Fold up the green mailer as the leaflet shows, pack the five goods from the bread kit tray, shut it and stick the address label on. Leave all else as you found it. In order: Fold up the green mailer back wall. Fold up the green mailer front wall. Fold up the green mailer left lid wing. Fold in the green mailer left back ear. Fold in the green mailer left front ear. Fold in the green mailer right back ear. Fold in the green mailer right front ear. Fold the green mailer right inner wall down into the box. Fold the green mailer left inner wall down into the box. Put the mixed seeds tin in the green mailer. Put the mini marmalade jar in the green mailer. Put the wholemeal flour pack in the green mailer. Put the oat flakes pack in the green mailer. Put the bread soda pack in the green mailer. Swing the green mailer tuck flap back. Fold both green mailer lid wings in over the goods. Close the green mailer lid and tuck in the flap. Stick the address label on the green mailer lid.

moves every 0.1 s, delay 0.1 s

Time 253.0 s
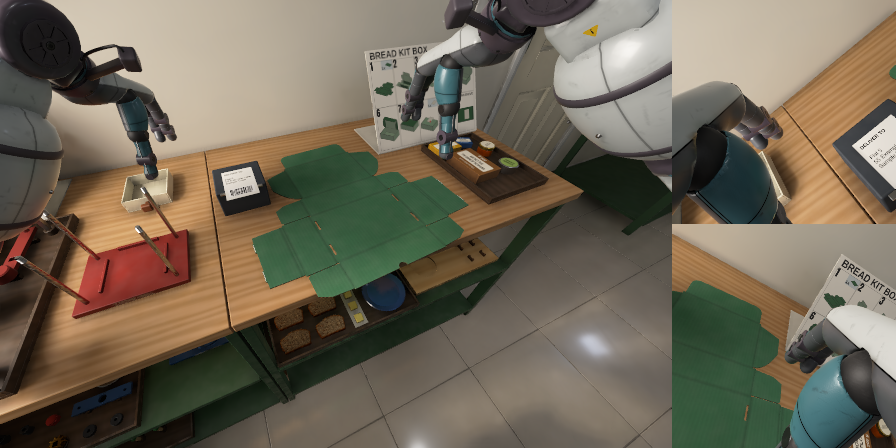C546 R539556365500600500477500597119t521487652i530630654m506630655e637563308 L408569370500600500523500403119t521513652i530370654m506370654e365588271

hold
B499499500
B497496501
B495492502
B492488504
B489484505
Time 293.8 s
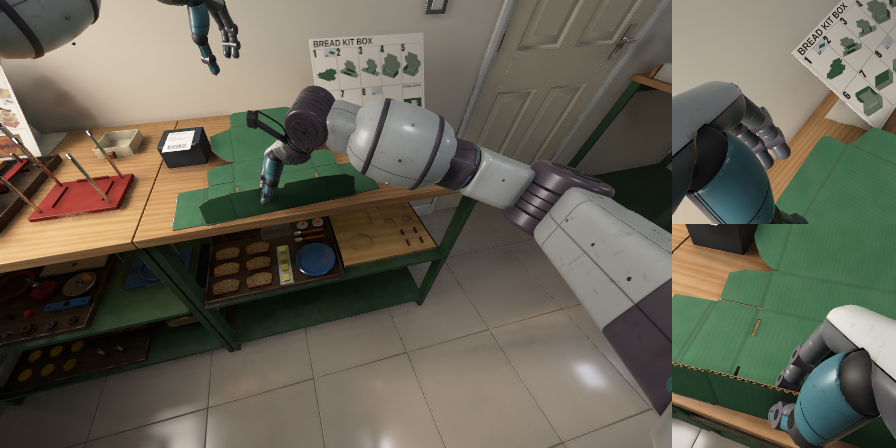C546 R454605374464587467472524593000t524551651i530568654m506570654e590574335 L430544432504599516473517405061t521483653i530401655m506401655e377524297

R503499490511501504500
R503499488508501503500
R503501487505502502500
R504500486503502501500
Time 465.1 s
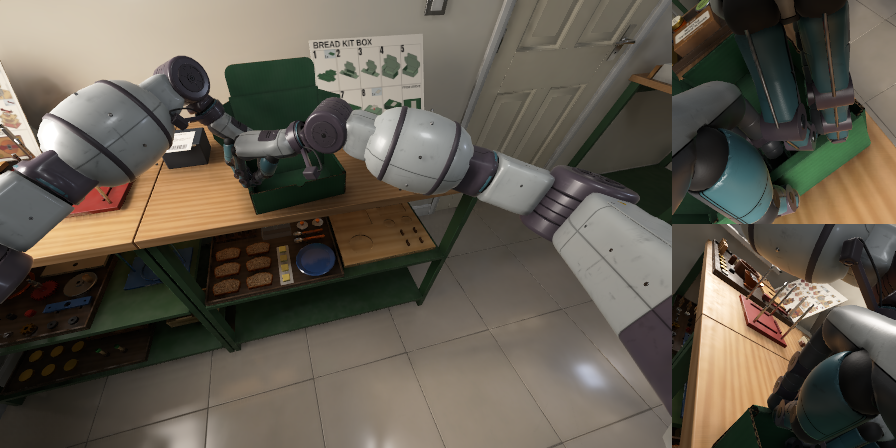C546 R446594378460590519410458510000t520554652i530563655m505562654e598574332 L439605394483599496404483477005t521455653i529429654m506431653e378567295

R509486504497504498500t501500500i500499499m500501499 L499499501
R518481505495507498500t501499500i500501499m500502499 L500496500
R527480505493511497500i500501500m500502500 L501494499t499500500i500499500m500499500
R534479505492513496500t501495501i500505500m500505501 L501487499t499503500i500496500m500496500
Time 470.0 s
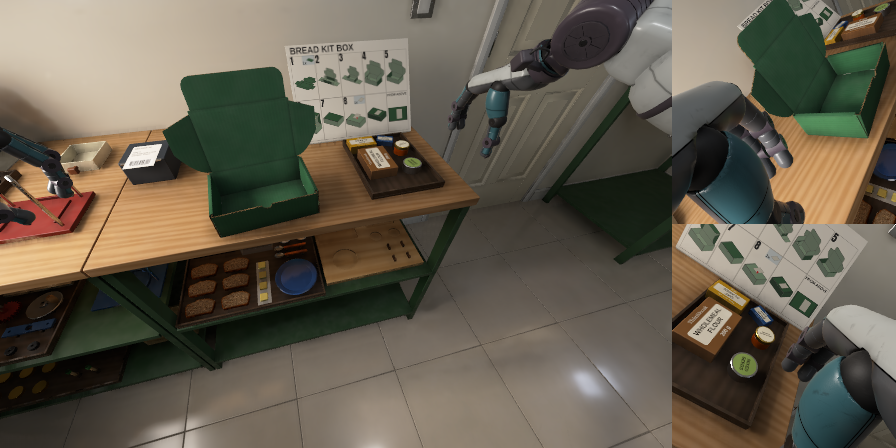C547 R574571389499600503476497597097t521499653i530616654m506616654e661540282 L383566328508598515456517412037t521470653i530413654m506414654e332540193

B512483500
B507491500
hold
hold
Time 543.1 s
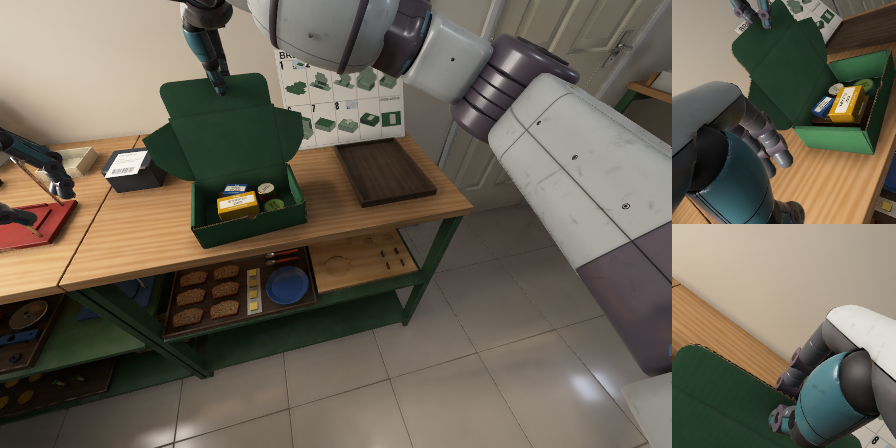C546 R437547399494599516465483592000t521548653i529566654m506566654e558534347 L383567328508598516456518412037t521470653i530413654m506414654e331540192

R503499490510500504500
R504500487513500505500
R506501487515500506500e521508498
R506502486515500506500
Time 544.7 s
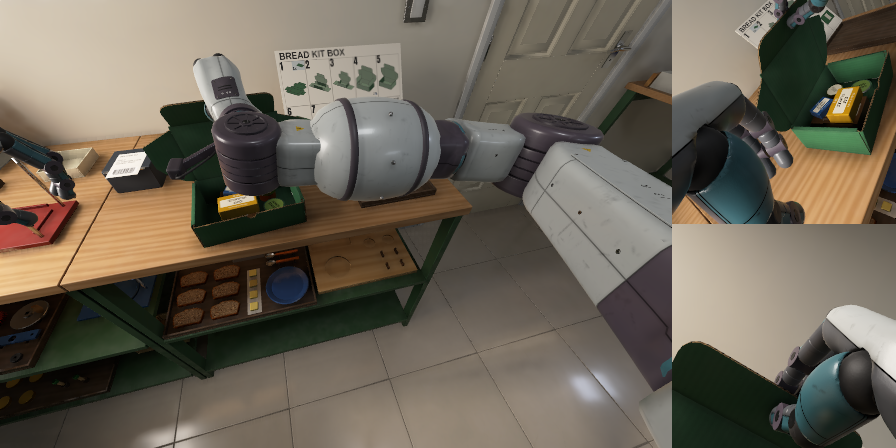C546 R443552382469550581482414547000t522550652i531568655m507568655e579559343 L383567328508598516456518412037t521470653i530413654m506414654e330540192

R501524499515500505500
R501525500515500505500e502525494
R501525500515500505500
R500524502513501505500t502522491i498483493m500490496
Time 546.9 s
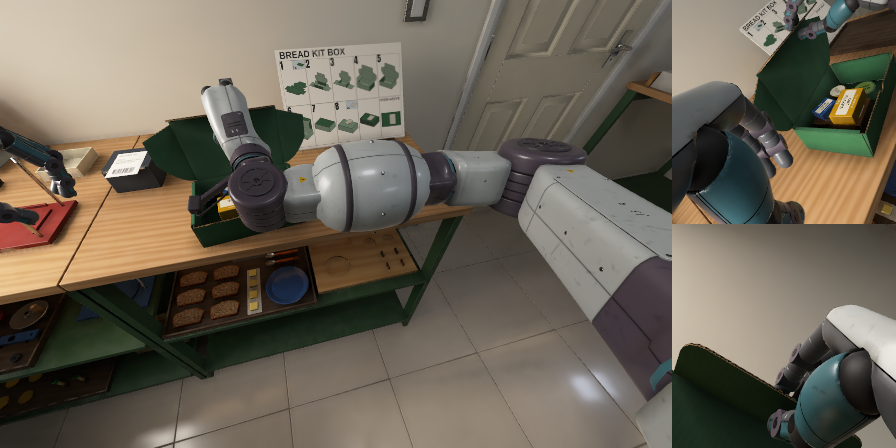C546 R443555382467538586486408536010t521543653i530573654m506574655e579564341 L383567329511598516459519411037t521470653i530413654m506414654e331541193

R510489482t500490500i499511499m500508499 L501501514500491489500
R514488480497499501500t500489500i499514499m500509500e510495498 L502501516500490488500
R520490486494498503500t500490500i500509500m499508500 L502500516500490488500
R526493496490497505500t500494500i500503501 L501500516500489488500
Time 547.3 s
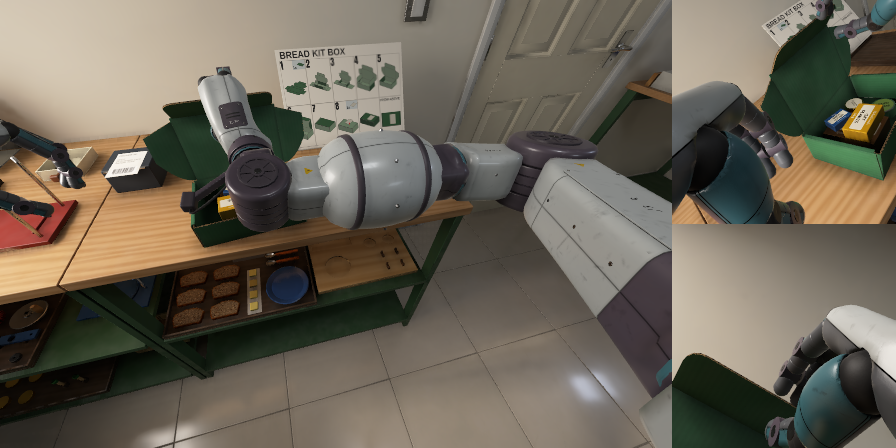C546 R446552376467541585486409539027t521535653i530584653m506582654e582562341 L384567334522596517472523407037t521470653i530413654m506414654e331542195

R531497504487496507500e539497488 L501501516500489488500
R533498507485495509500 L501502517500490488500
R534498507484495509500e546494483 L501502517501490488500
R534500507484495509500 L501502517501490489500
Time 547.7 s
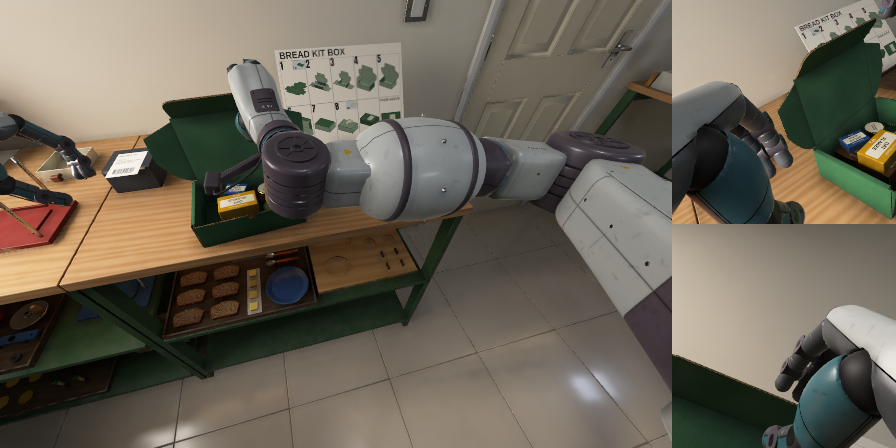C546 R457550375458551576492415552038t521529653i530587654m505587654e596561337 L385567341535591521490526404037t521470653i530413654m506414654e330545197

R534497508485495509500e547491479 L501501516500489488500
R534498510484495509500 L501501515500489488500
R533498512484494509500 L502502515500489488500
R530502513484494509500e540490475 L502503515500490489500
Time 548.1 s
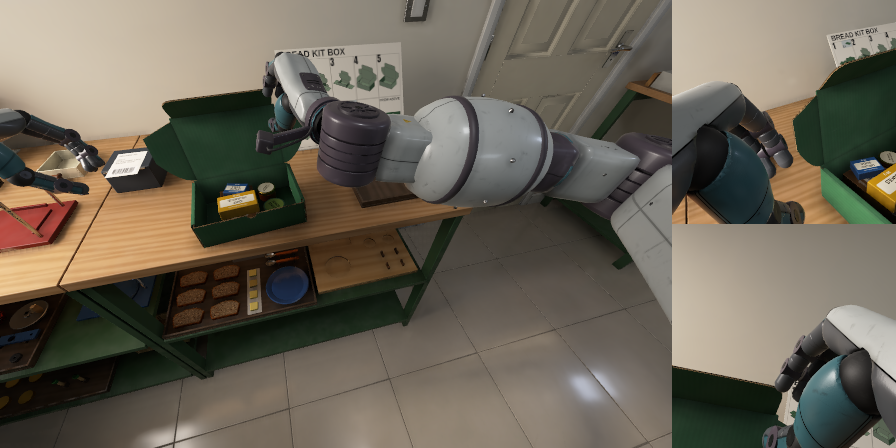C546 R472550378445561558498430571038t521529653i530587654m505587654e618558326 L386567349548583528511526404037t521470653i530413654m506414654e331548200

R526506517484495509500 L502503516500490488500
R523509521484495508500 L501503516500490488500
R521512524484495508500 L501503516500489488500
R521513523485495509500 L501503516500489488500
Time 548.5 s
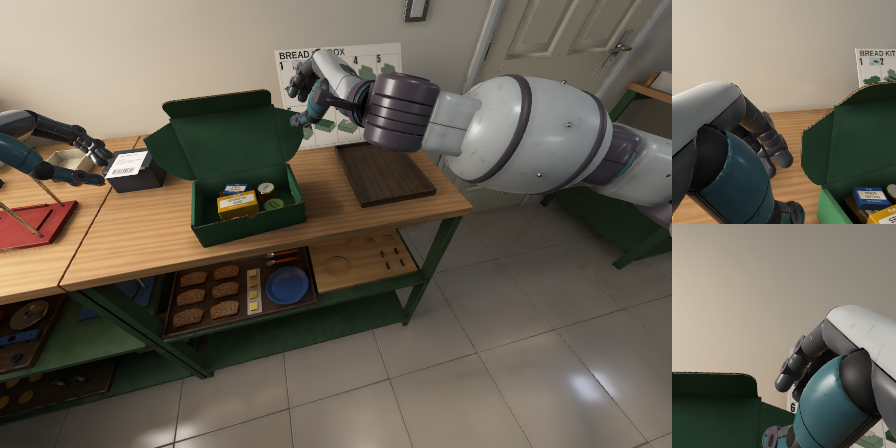C546 R481553384434564539499447585038t521529653i530587654m505587654e630555318 L387568355557575534528522406037t521470653i530413654m506414654e331551203

R521513523485495509500 L501502516500489488500
R522513523484494509500e517491486 L501501516500490488500
R520512524484495509500 L502501516501490488500
R515513523485495509500 L503501516500489488500
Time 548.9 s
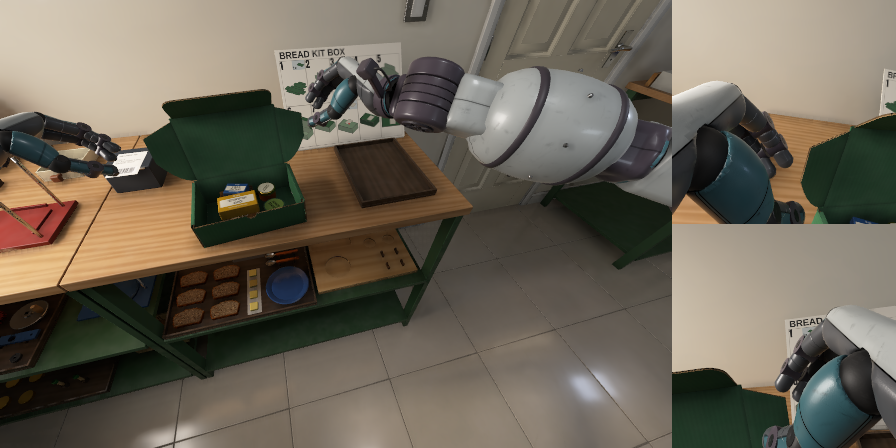C546 R489558393424562520498467594038t521529653i530587654m505587654e637552312 L388568362563565543544515412037t521470653i530413654m506414654e331555207

R505514524486495508500 L502502515500489488500e502509510
R497515525487496507500 L502502515500489488500
R490516525488496507500e486496514 L502503514500490489500
R487516523489496507500 L502502513500491490500
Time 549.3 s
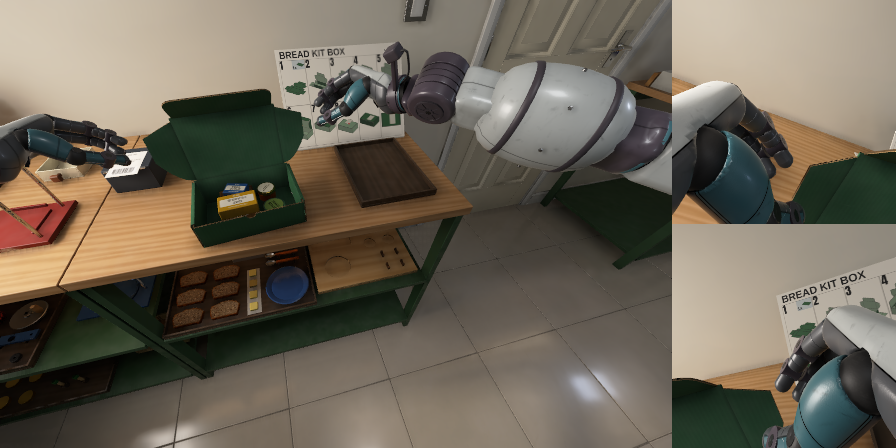C546 R490563401417555504494485599038t521529653i530587654m505587654e634551315 L389568369566554552559506419037t521470653i530413654m506414654e332559211

R489513522490497506500 L502502510500493493500
R491510520491498505500 L501500507500495495500
R495505514494499503500
R497503507 L500500501500499499500
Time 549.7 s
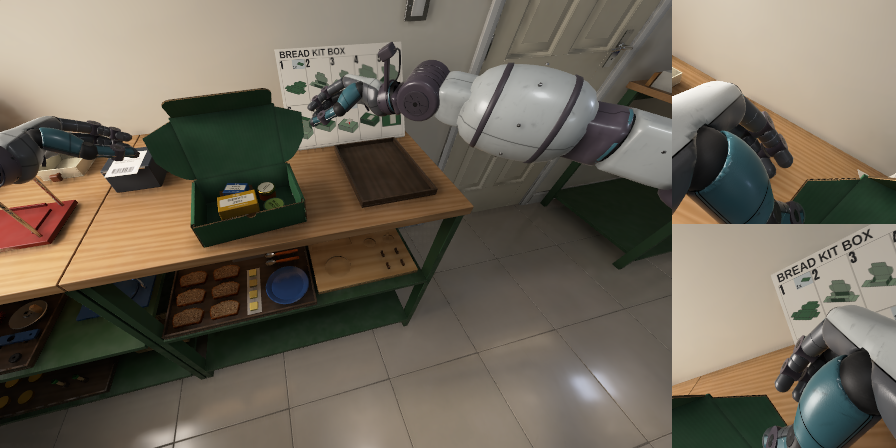C546 R486567408413548493491497600038t521529653i530587654m505587654e629550319 L390568372566548558565501424037t521470653i530413654m506414654e333563213

R499501502499500500500
hold
L500500500
hold
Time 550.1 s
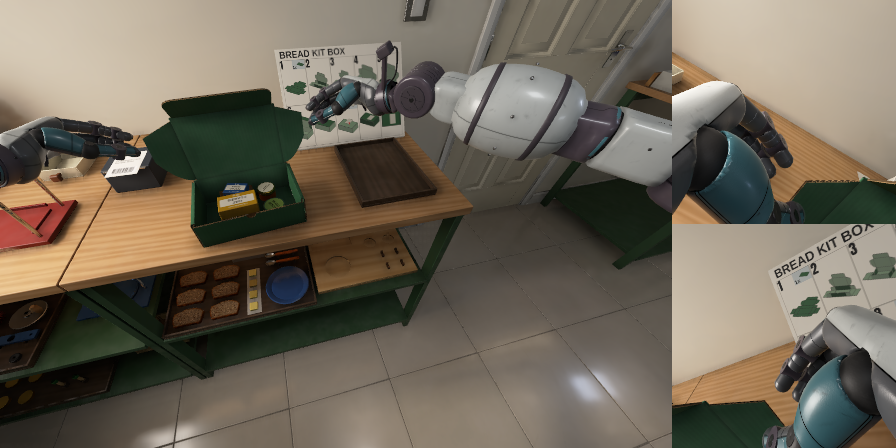C546 R485568410412547491490500600038t521529653i530587654m505587654e628550320 L390568373566547558566500425037t521470653i530413654m506414654e333563214

hold
hold
hold
R499501500
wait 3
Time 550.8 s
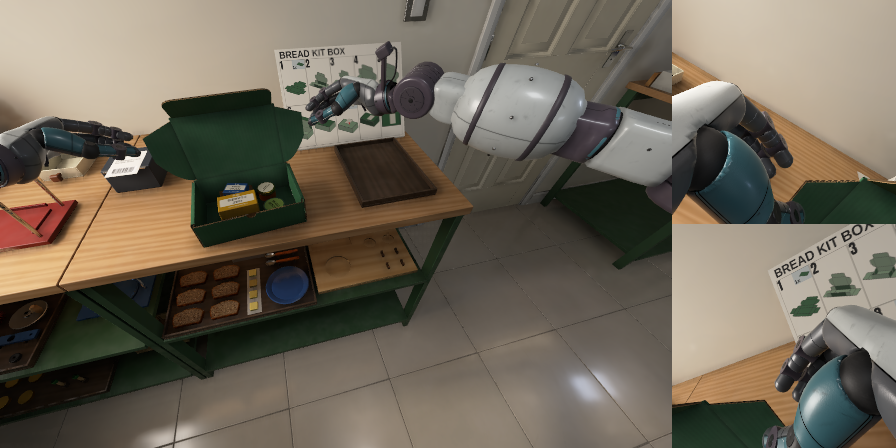C546 R485568410412547492490500600038t521529653i530587654m505587654e628550320 L390568373566547558566500425037t521470653i530413654m506414654e333563214

R499501500t500501500i500499500m500499500 L501501501
R496502500500499500500t500503500 L504503503500499500500t501497500
R489506501500498500500t501509498i500495499m500498499 L509506507500498500500t501491499i500504500m500502500
R482509503500497500500t500502500i500498500m500498500 L514508512500498500500t500497500i500502500
R478511503500497500500t500503500i500497500m500496500e484503511 L516510515501497499500t500497500i500504500m500504500
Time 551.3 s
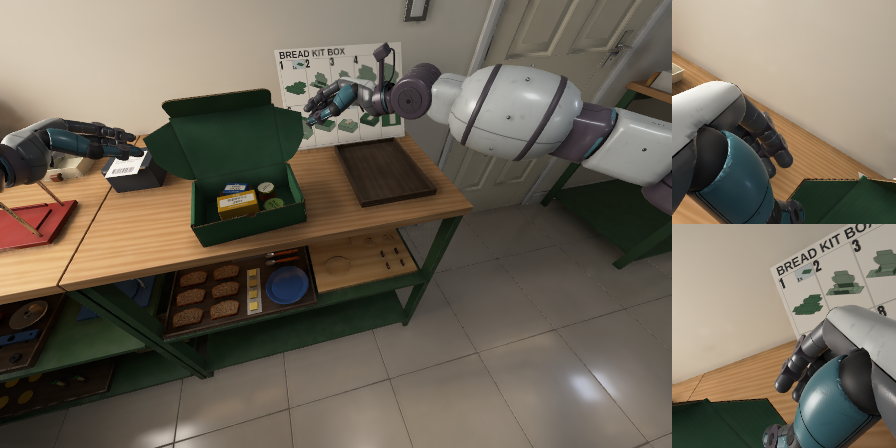C546 R483569411412547490489500599033t521532653i530585654m505586654e626551322 L391569374565547559567500426033t521467653i530414654m506414654e334565216

R478509503500497501500i500498501 L516511515t500499501i500504501m500504501
R485505502t500502501i500497501m500496501 L512509510500498500500m500504500
R492503501500499500500t500502500i500496500m500496500 L507505505t500497500i500504500m500504500
R498500500t500503500i500496500m500496500 Lt500496499i500504499
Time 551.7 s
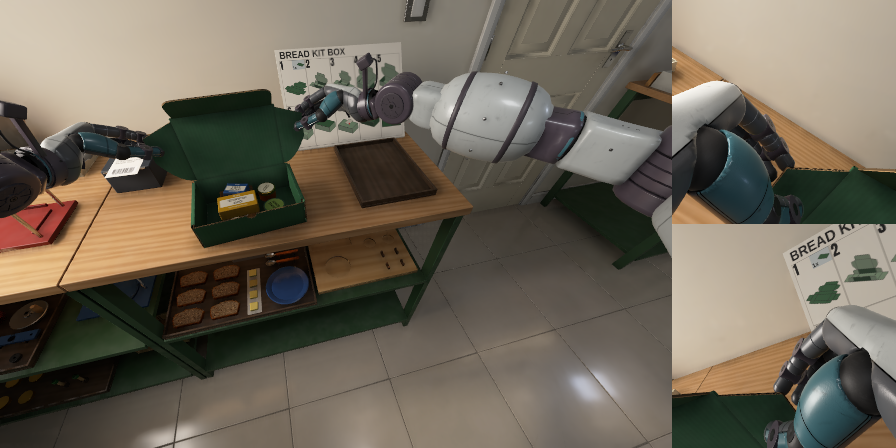C546 R475573411413547487485500599026t522535653i529582655m505582655e620553326 L397574379564547561569500428025t522464653i530419655m506419655e337573223

Rt500504499i500496499m500499499 Lt501490498i500507498m500504499
Rt500499500i500499500m500499500 Lt500501500i500501500m499500500
Rt500502500i500498500m500498500 Lt500497499i500503499m500501499
Rt500502501i500496501m500496501 Lt499504501i500498501m500500501
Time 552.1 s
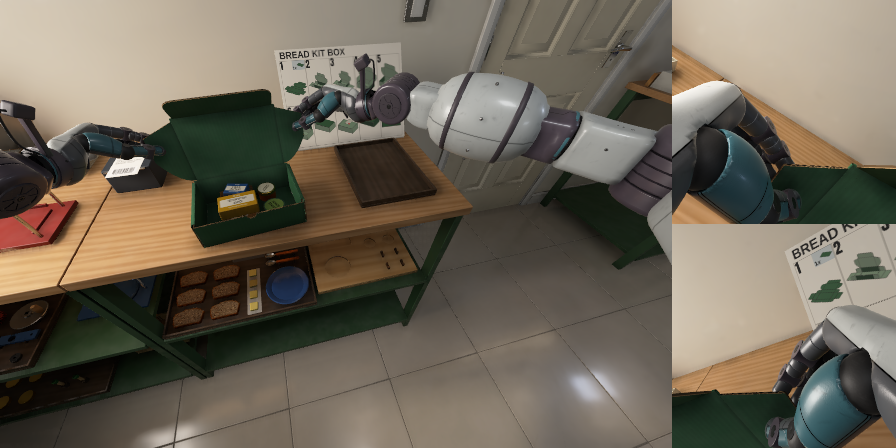C546 R474573411413547487485500599020t522538653i529578654m505579654e619553326 L398574380564547561569500428014t522458652i530424654m506422654e337573223

Ri500495500m500495500 Lt499499501i500503501m500504501
Rt500504500i500494500m500495500
Rt499505500i500493500m500494500 Lt500496501i500505500m500505500
Rt499505500m500495500 Lt500495500i500507500m500506500
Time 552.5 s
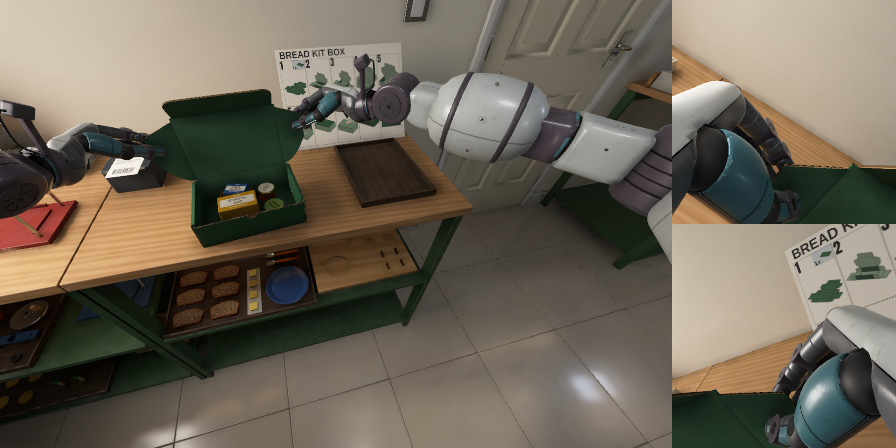C546 R474573411413547487485500599012t522540653i529572655m505573654e620553326 L398574380564547561569500428014t521459653i530426655m505425655e337573223

Rt500504500i500493500m500495500 Lt500495500i500506500m500506500
Rt500505500m500494500 Lt500494500i500506500m500506500
Rt500505500 Lt500495500i500505500m500506500
Rt500504499i500495498m500499499 Lt500497500
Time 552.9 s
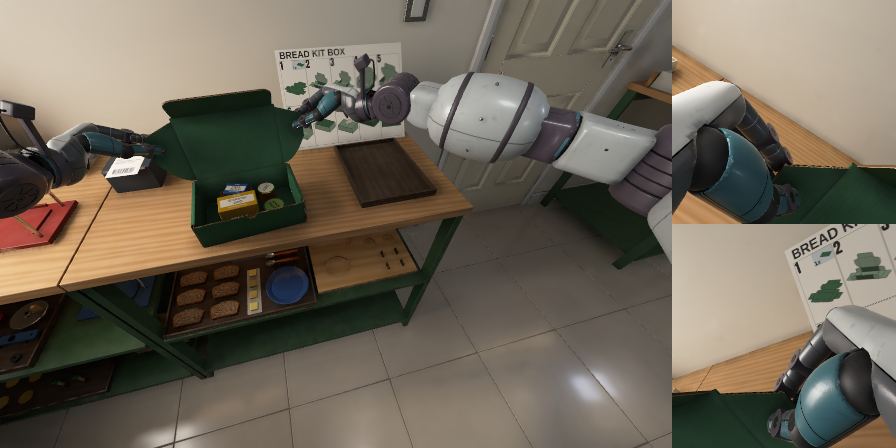C546 R474573411413547487485500599002t521545653i529566655m505568655e620553326 L398574380564547561569500428002t521454654i530432655m505431655e337573223

Rt501511496i500491496m501498498 Lt501493497i500506497m501503498
Rt502517493i500487494m501496497 Lt501486495i500510496m501504497
Rt502518493 Lt502480492i500512494m501505496
Rt502518494i499486495m500495498
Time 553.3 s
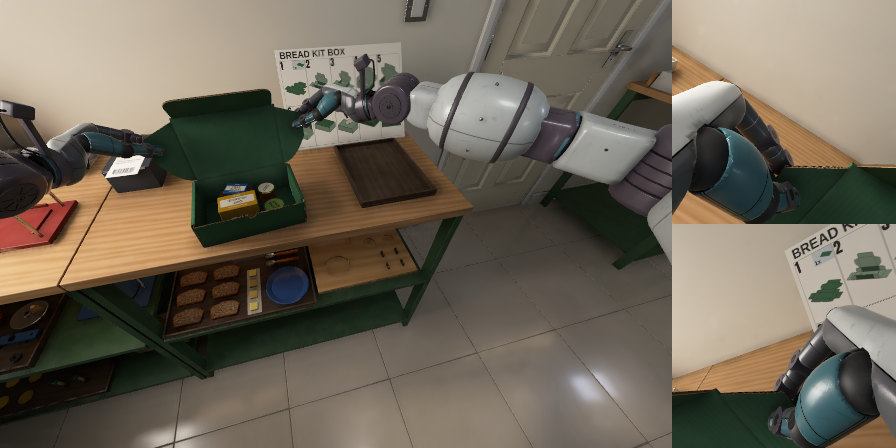C546 R474573411413547487485500599000t521547653i530565655m506566654e620553326 L398574380564547561569500428000t522453653i530434655m506434654e337573223

Rt502518494 Lt502481493i499513495m500506497
hold
hold
R500500500
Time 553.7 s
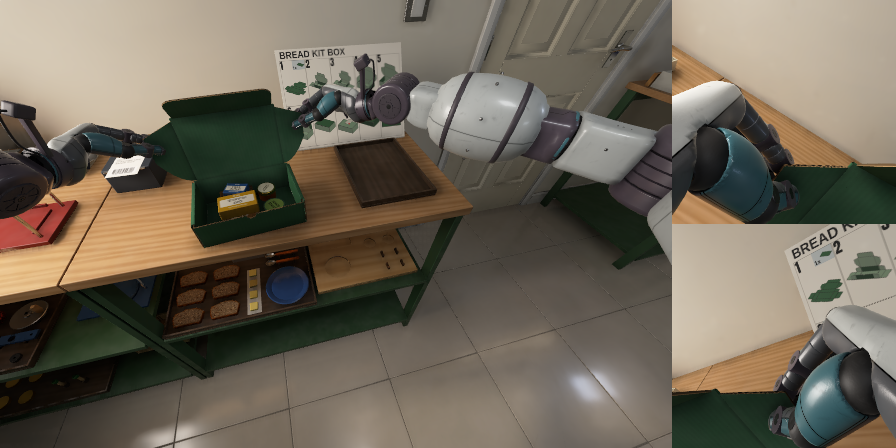C546 R474573411413547486485500599000t521546653i530564655m506566654e619553326 L398574380564547561569500428000t522452653i530434655m506434654e337573223

hold
hold
hold
L499499499
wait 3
R501500499500501500500 L500499499500499500500
R501501498500503500500 L501499498500498500500
R501501494500507500500 L503499497500496500500
R501501491500510500500 L504499495500493500500
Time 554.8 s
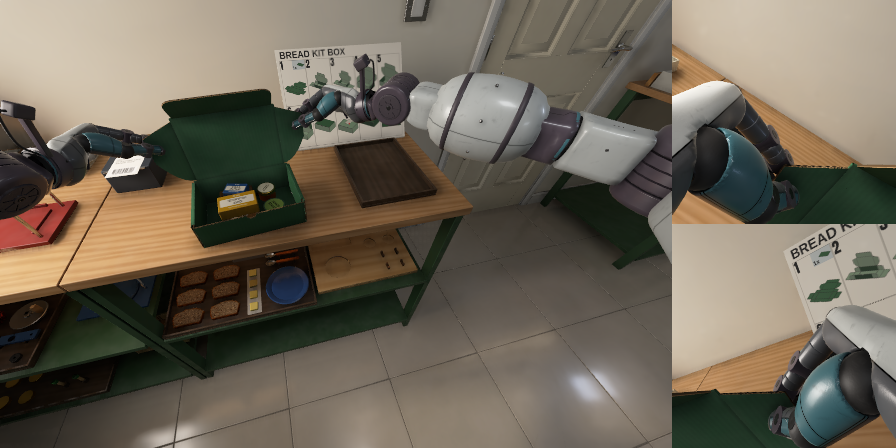C546 R474573411412547489487500599000t521546653i530564655m506566654e620554325 L398574379563547562571500429000t521452653i530434655m506434654e338574223

R501500489500513500500 L507499493500490500500
R501500488500515500500e502522494 L509499493500488500500
R500500488500516500500 L510499493500487500500e507514510
R499500488500516500500 L510498493500487500500
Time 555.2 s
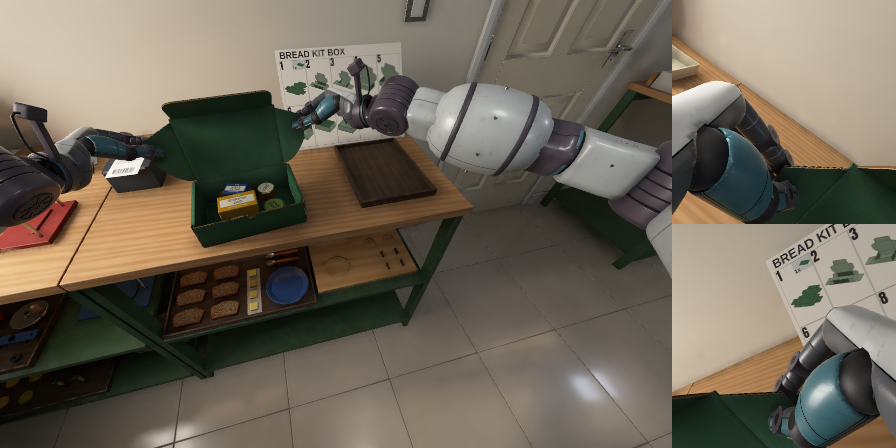C546 R475573408412547505506500600000t521547653i530564655m506566654e622561323 L400573377553547570580500440000t521452653i530435655m506433654e340579225

R497500487500516500500 L511498494500487500500
R496500487500516500500 L512499495500487500500
R495500486501516500500 L513499496500487500500
R493500486501516500500e482515507 L514499496500487500500
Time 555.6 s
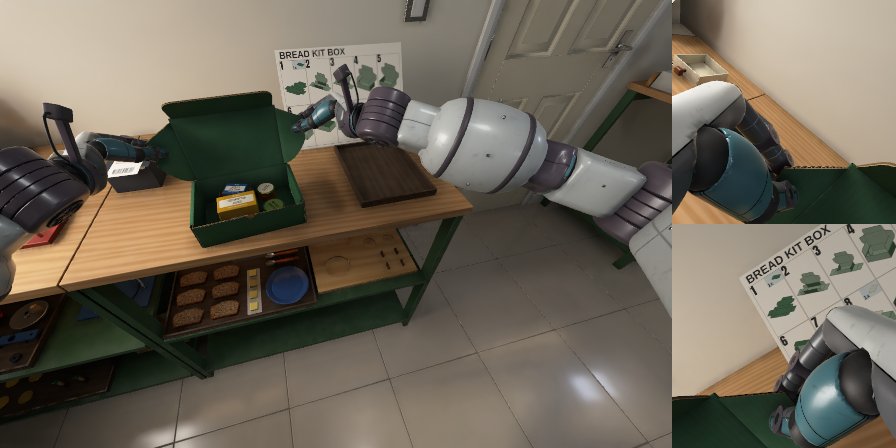C546 R476573405415547522525500597000t521547653i530564655m506567654e620567322 L402573375541547578588500453000t521452653i530434655m506433654e342583229

R492500485500516500500 L515500497500487500500
R490499486500516500500 L516500498500488500500
R488500486500516500500 L516501499500488500500e519515531
R485500486500516500500 L516500500500488500500
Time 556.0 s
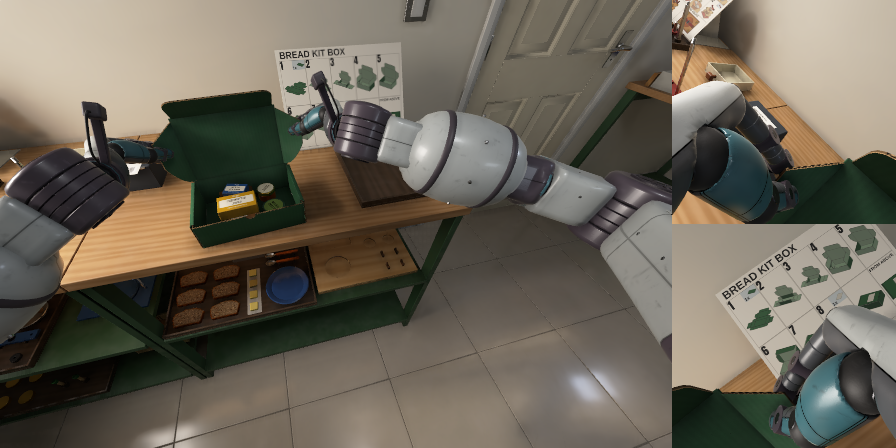C546 R475573400421547540546500589000t521548653i530565655m506566654e613573325 L405573373527547584595500470000t521452653i530434655m506434654e349591238

R483500486500515500500e462509516 L518500500500488500500t503481493m500504498
R483500487500514500500 L519500501500490500500
R482501488500512500500 L518500503500492501500
R482501489500509499500t503518493m500498499 L515500504499495501500t501481493m501502500
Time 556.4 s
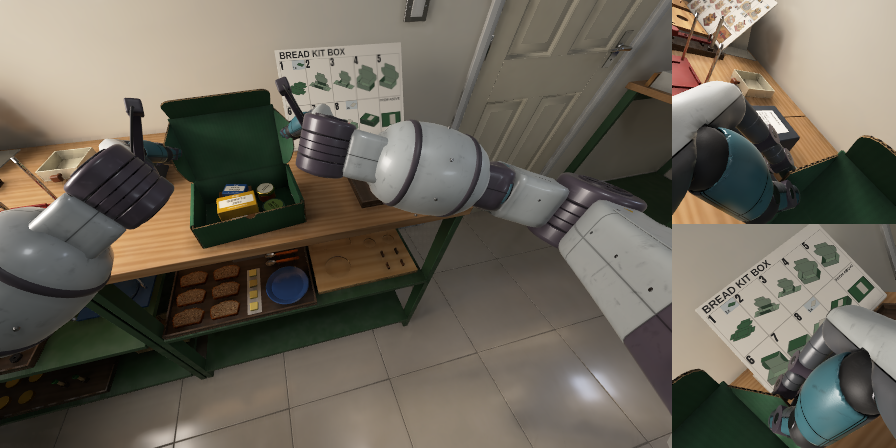C546 R470572396433546558565500576000t522547653i530566656m506564653e596578332 L411573373511546588599499488000t523452653i530432656m505436653e359597252

R485502493500505499500 L512500503499497500500
R490502496500502499500
R493502497499500500500t500519493i499482493m500499500
R495502498
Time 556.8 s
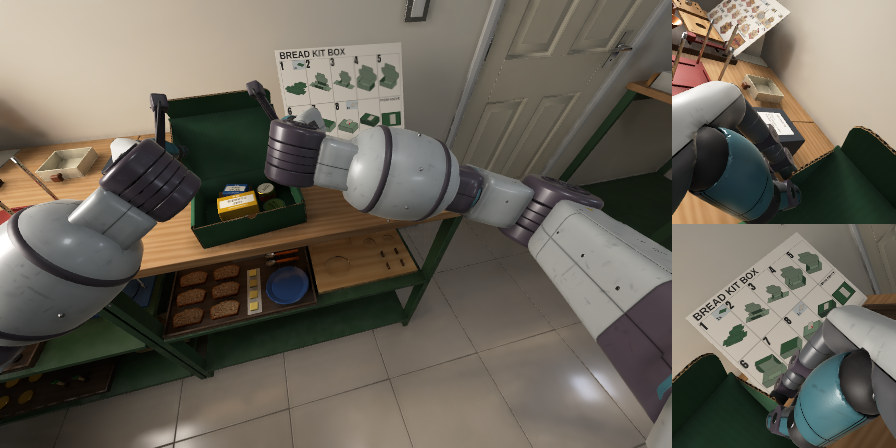C546 R467572394438546564572500570000t524546653i530568656m506564653e589579334 L413573374506547588600500494000t523453653i530431656m506434654e362598256

hold
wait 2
L506501502
R496502498500498500500 L507501501501503500500
R496503496501498501500 L508502500t499481493i499518493
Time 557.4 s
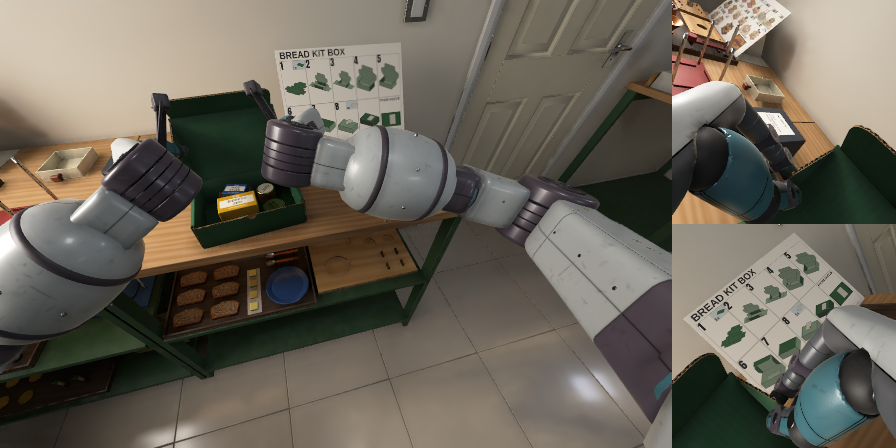C546 R467572394439546564572500569000t523546653i530568656m506564653e588580334 L413573374505547588600500494000t524453653i530431656m506434654e362599257

R497504493e504501499 L509503499502503500500
R498504492501497501500 L510504498503503499500
R498504492501497502500 L509504498503503499500
R497505492501497502500t499518494m500499500 L508505498502503499500e498501495
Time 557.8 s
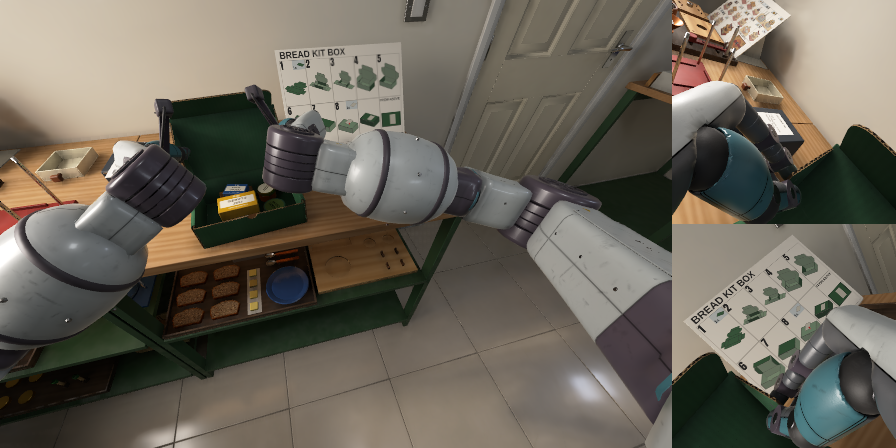C546 R467572392438544565572500569000t523546653i530568656m506565654e590580333 L414573373505544590600500494001t523453653i530430656m506434655e362600255

R497506492501497501500 L508505497502503499500
R497506492501497501500 L508505497502503499500
R497507492501497501500 L508506497
R497507493501497501500 L508506497501503500500
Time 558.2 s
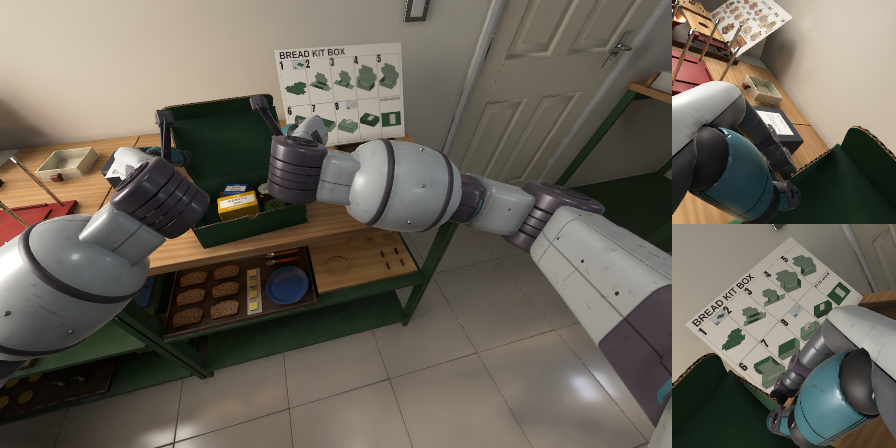C546 R468573391437541566572500569000t523547653i530569656m505565654e591582332 L415574371505541591600500494001t522453653i530430656m506433655e362601254

R497508493500497501500 L508506497501503499500
R497508493500498501500 L508506497502503499500
R497509493500498501500 L507507497
R497510493501497501500 L507507497501504499500
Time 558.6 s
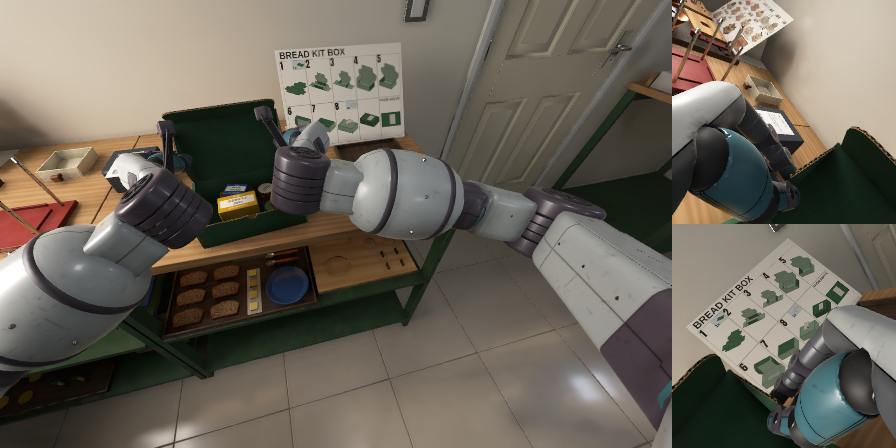C546 R469574389436538567572499569000t522547653i530569656m505566655e592584331 L416575369505538593600500495001t522453653i530430656m506433655e362602252

R497510494501497501500 L507507498501504499500
R497511494500497501500e503513492 L507507498502503499500
R497511494500497502500 L507508498502503500500t501482494m500506497
R497511494500497502500 L507508498502503500500
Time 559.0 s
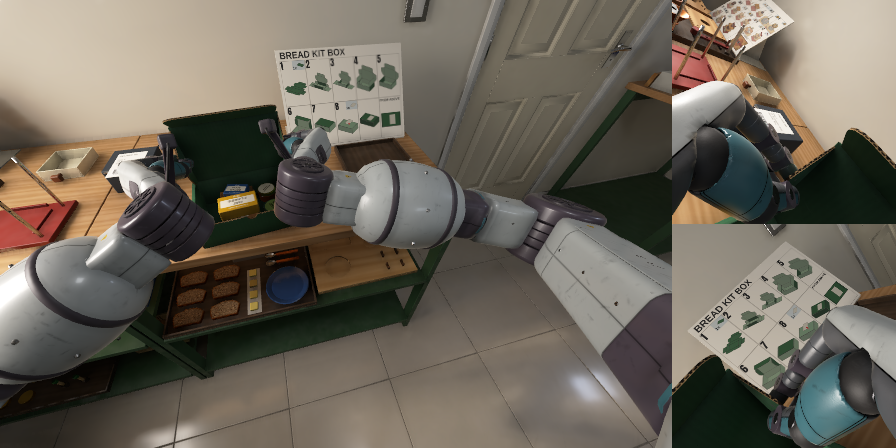C546 R469576386435533568572499569001t522547653i530569656m505566655e594589328 L417576367505533594600500494001t521453653i530430656m506432656e361604248

R497511494501497501500t501518493i499482493m501495497e503513492 L507508499501503499500
R497511494501498501500 L507508499501503499500
R497512495501498502500 L507508499502503499500
R497511495501497502500e503512492 L507508500502503499500e498501494
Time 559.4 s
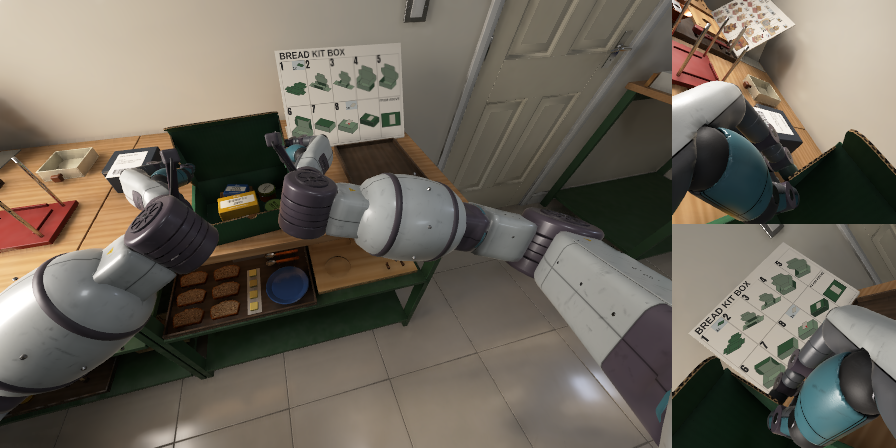C546 R470578384434529570573499569000t522547653i531569656m506566655e595593325 L417578365505529595600501494002t521453654i530430656m506432655e361606246

R497511495500497501500 L507509500502503499500
R497511495500497501500e502514491 L507509500502503499500
R496511495501497501500 L506508500501503499500
R496511495501497501500e502513490 L506508499501503500500
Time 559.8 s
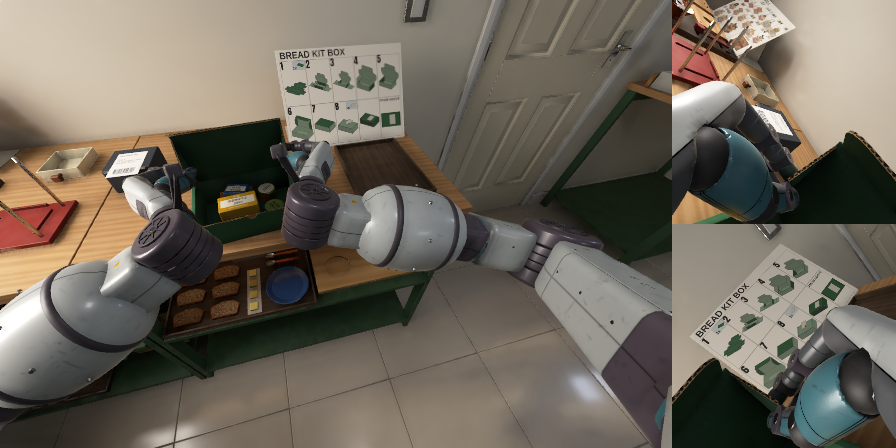C546 R471579383433525570572500569001t522547653i531569656m506567655e596596323 L418579364505525597600500494002t520454654i530430656m506432656e361607244

R497511495501498502500 L506508500501503500500
R497512495500498502500e502513490 L506509499502503499500
R497512495500497501500 L506509499502503499500t504480493
R497511496501497501500e502512490 L507510500502503499500e503508491
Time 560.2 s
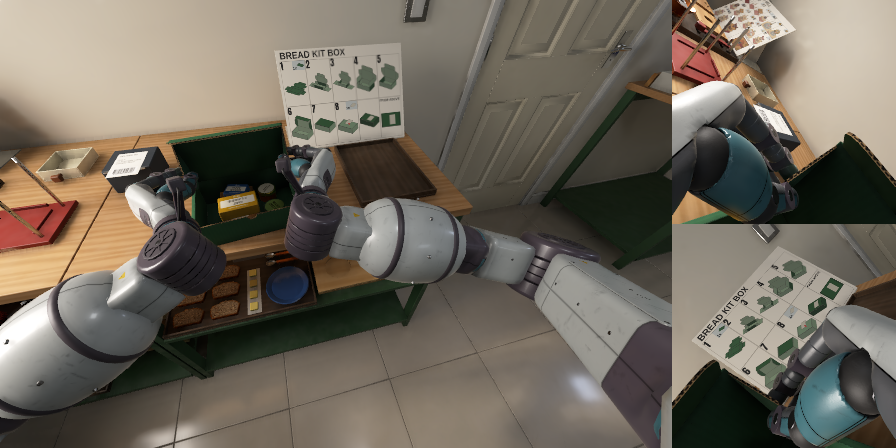C546 R471582381432520571572500569001t522547653i531569656m506567655e596602318 L419581362505520598600500495002t520454654i530430656m506432656e361609240

R497511496501497501500 L507509500501503500500
R497512496501498502500e501513490 L507510500501503499500e505510490
R497511496 L506510501502503499500
R497511496500498501500e502512490 L506511501e505510490
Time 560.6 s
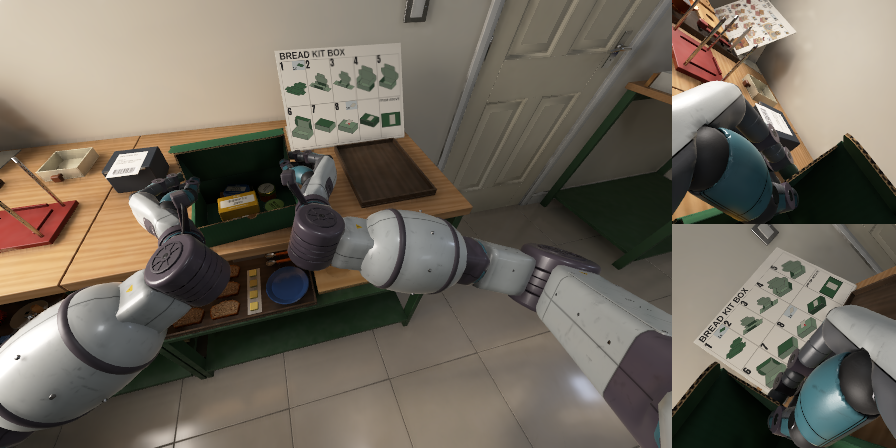C546 R472583380432516571572499569001t522547653i531569656m506567655e597606316 L419583361505517598600500495003t520454654i530430656m506432656e363612238

R497510497501497501500t503518493 L506509501501503500500
R497511496501497502500e503513488 L506510500501503500500e504509489
R497510496501497502500 L505510500502503500500t506480493i499519492
R497510496501498501500e501513489 L505510500502503499500e505510488
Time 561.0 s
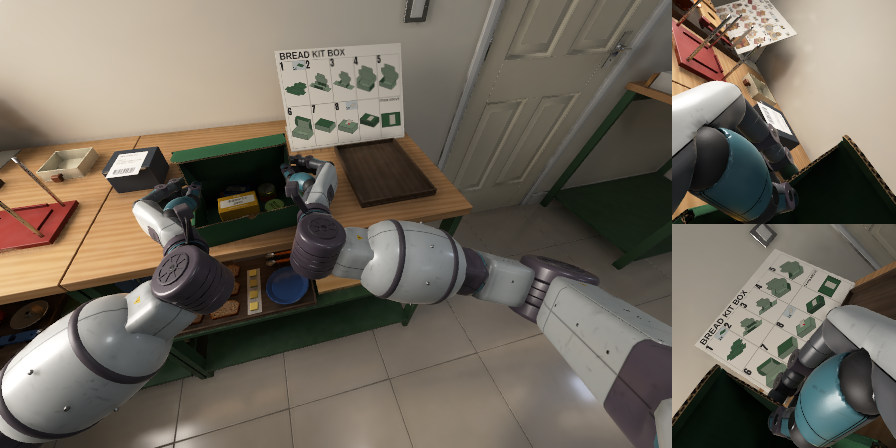C546 R472585379431512572572499569001t522547653i531568656m506567655e598610312 L420585360505512599600500495003t520454654i530430656m506431656e365616234

R496508497500498501500e499512489 L505508501e506510490
R496507498e498513490 L505508502e507511491
L504505503499503500500
hold
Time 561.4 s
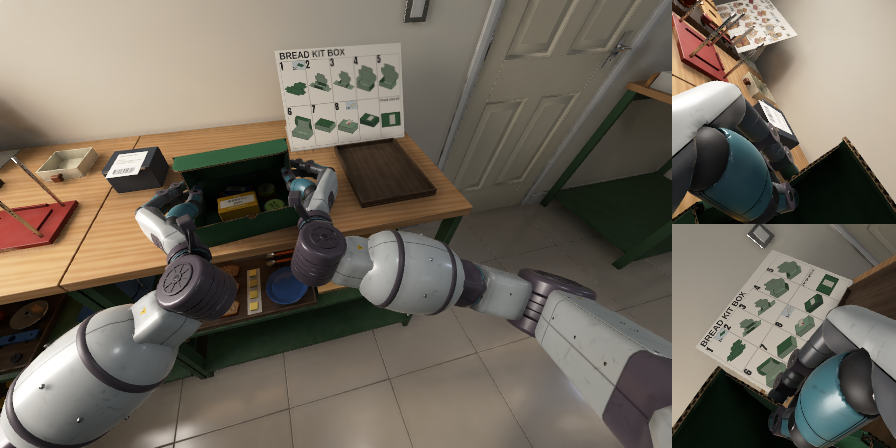C546 R473587378431509572572500569001t521546653i531568656m506568655e597615308 L420587359506509599600500494003t520454654i530430656m506431656e367620231

hold
hold
Rt504517495i498483494e499504496 Lt506482494i499518493e503503497
R495503500499498499500t503512497i498488496m500495498e497508493 L504504503t506484495i499517494e506507495
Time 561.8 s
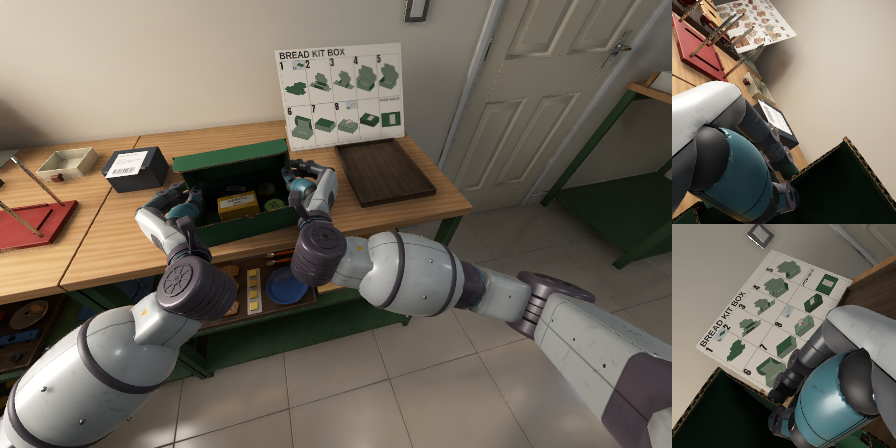C546 R473587378431509572572500569001t521546653i531568656m506568655e597616307 L420587359506509599600500494002t520454654i530430656m506431656e368620230

R497502500t501504499i499496499m500498499e496511491 L502503502499502499500t506485495i498516494m500506497
R499502501500499500500t500501500i500499500m501500500e497511491 L500503500499501500500t505486495
R500501501t500500499i501500500m500501500e497510491 L499503499499501500500t504487496i498515495m500505498
R501500500500500500500t500502499i500499499m500499500e497509491 L499502499500501500500
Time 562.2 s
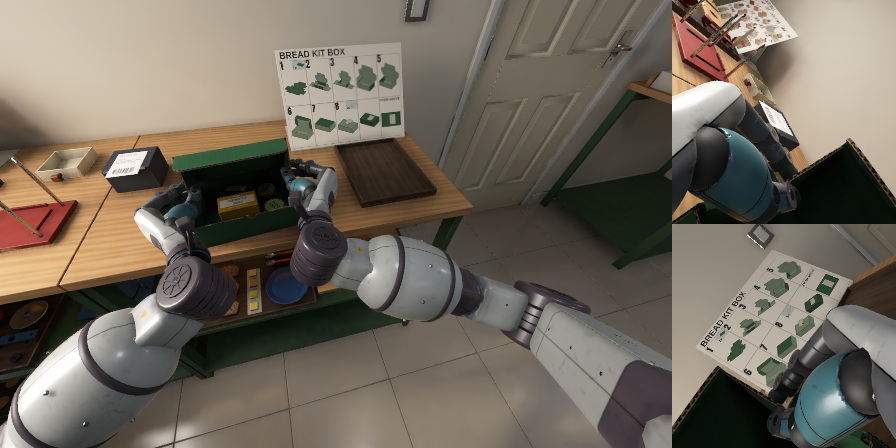C546 R473587378431509572572500569004t522545654i531570657m507568655e595620303 L419587358505509600600500495001t522453653i529431655m506432655e370622228

R501500499t500502499i500499499m499500500 L500502499
R501500497t500500499i500500499m500501500 L501502499t503489497i500513495
R503500495t500496499i500504499m500505499 L501502499499501500500
R505500491t500498500i499502499m500504499
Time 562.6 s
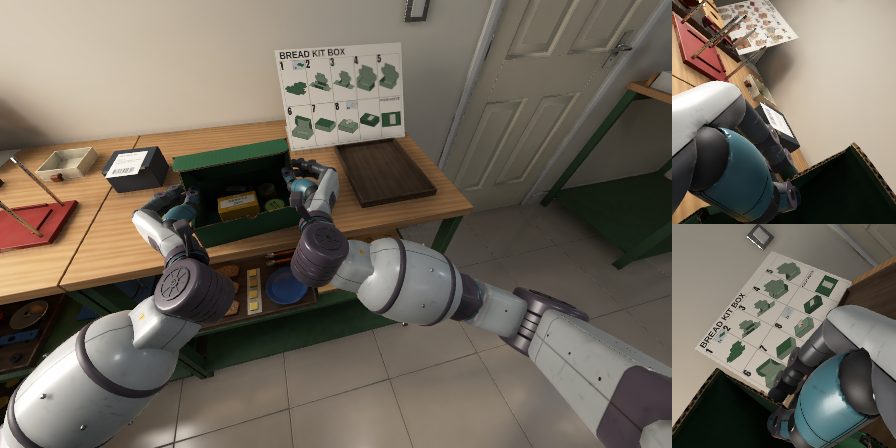C546 R474587377431509572572500569006t522544652i532571656m506570655e595622301 L419588358505508600600500495000t522454653i530433655m506433655e369622227

R508500485t500495501i499505499m500507500 Lm500503499
R511501480499499499500i499506499m500505500e513501491
R515498481499498497500t500493501i499507499m500506500
R519495487498496494500t500497500i499502500m500501500
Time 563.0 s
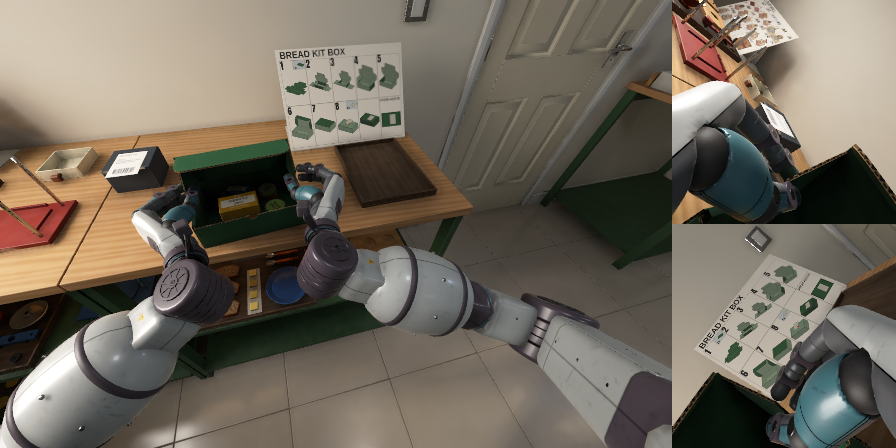C546 R477587371431510571572500570016t521540653i530577655m506577655e598623298 L419588358505508600600500495000t522454653i530433655m506433655e369622227

R522491496497493490500t500495500i500502500m500502500e537472505
R524487502496491487500
R526485504495490486500t500494500i500504500m500505500
R525483504495489485500t500497500i500501500m500502500e544452508
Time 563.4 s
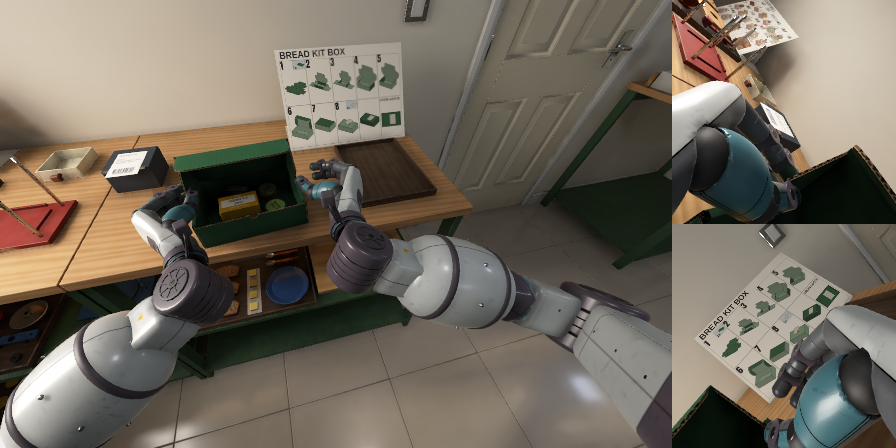C546 R487583369426525562563492577026t521534653i530580655m506580655e616609300 L419587358505508600600500495000t523453653i530433655m506433655e369622227

R520480504495489485500t500495500i500504500m500504500
R513478504495489485500t500498500i500502500m500502500
R506476504495490485500t500495500i500505500m500505500e517456516
R501475504495490485500t500499500i500502500m500502500
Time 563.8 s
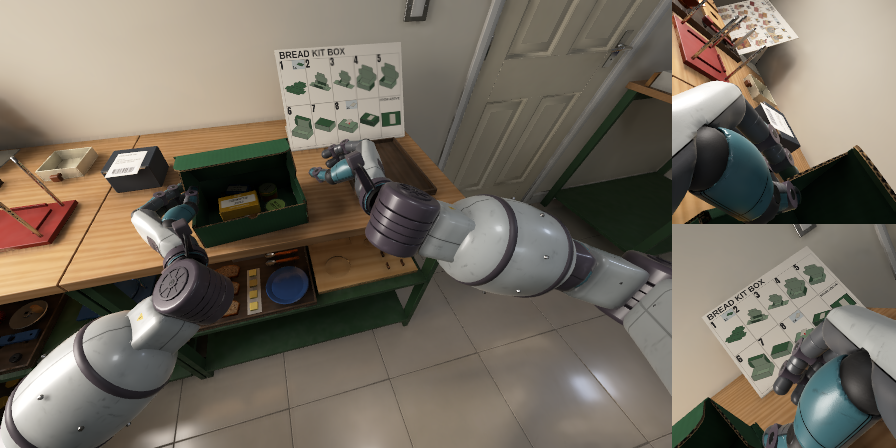C546 R492575370425544549549486586034t521530653i530584655m506584655e627592304 L419587358505508600600500495000t523453653i530433655m506433655e369622227

R499473505495490485500t500497500i500503500m500503500
R498473505495489485500t500499500
R499471506495489484500i500502500m500502500e501461519
R499471506495489485500 Lt501489497i499511496m500504498
